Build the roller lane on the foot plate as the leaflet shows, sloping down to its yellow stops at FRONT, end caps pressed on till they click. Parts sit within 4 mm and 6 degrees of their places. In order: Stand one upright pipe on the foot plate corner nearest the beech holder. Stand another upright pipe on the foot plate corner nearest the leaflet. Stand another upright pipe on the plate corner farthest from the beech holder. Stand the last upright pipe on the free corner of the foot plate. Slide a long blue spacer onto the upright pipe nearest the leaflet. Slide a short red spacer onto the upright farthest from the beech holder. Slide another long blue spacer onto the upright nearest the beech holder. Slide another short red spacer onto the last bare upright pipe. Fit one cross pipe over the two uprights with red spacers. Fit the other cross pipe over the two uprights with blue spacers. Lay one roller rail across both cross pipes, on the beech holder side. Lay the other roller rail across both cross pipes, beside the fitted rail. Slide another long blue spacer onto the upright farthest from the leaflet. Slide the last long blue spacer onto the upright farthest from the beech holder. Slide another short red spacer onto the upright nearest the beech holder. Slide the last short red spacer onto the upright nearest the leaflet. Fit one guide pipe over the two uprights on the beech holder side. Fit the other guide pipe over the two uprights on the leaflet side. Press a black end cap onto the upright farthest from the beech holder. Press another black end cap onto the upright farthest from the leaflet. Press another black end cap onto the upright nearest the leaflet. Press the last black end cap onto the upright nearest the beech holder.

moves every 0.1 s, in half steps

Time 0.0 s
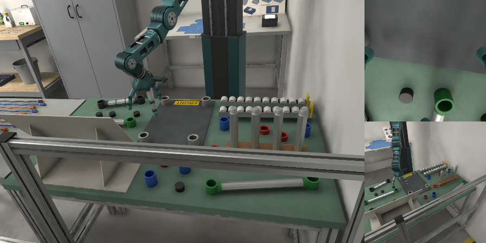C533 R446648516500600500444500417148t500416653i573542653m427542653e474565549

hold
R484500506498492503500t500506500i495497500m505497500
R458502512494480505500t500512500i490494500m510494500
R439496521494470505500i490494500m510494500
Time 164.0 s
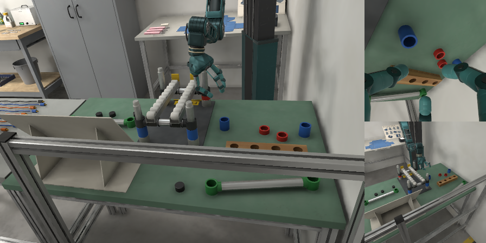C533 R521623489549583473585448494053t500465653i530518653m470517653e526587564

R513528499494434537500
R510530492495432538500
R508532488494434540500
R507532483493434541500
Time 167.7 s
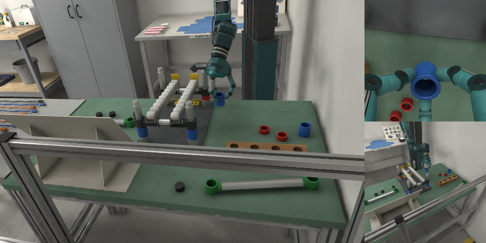C533 R522629494500600499562501578033t500476652i522512652m477513652e538593571

R473404574503518499500
R471416584503518499500
R468426595502518501500
R472444600503516499500
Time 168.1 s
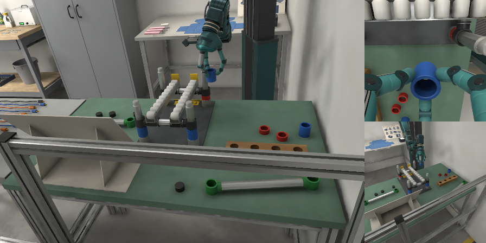C533 R516611511499600498572502570033t500476652i522512652m477513652e536595575

R474460597503514499500
R480472578502510501500
R483480559501508503500
R490496542502506501500
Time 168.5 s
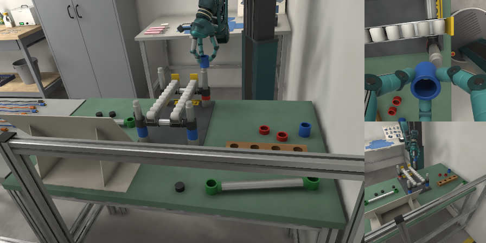C533 R511604528499600498577502564033t500476652i522512652m477513652e534597582

R496510531504504498500
R499512519
R500506507503500499500
hold
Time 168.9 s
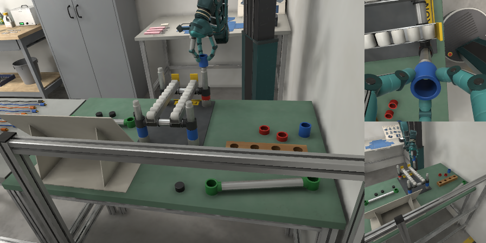C533 R511605533500600499578501563033t500476652i522512652m477513652e535599585

hold
R499510497
R497522498
R498528499
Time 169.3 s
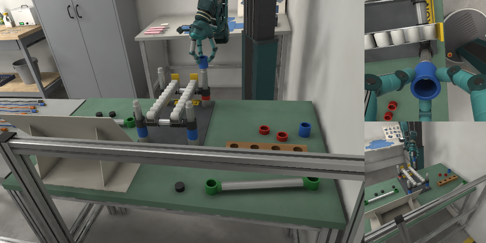C533 R511608532500600500578500563033t500476652i522512652m477513652e535599586

R500526500
R500530500
R500536500
R500546500
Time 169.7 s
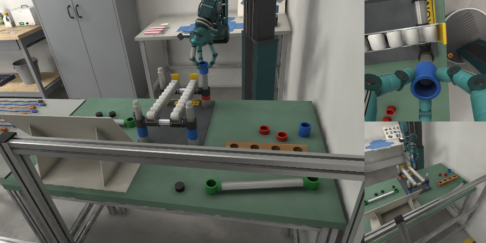C533 R510613532500600500578500563033t500476652i522512652m477513652e536600591

R500552500
R499556502
R499556502
R500552500
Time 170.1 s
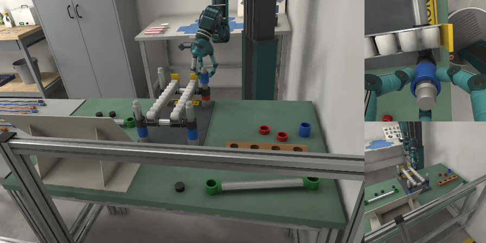C533 R510626532500600500578500563033t500476652i522512652m477513652e538602598

R502544501
R500526500
hold
R500500500
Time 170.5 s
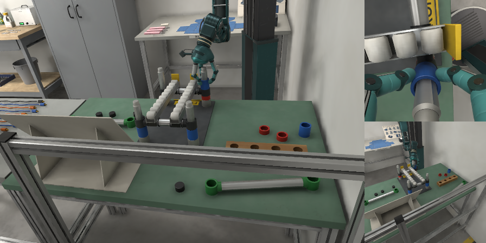C533 R510632532500600500578500563033t500476652i522512652m477513652e538602601

hold
Rt500510496i488493495m512493495
R500498500t500503499i496498499m504498499
Rt500499500i501500500m499500500
Rt500499500m499501500
R500494500t500498500i501501500m499501500
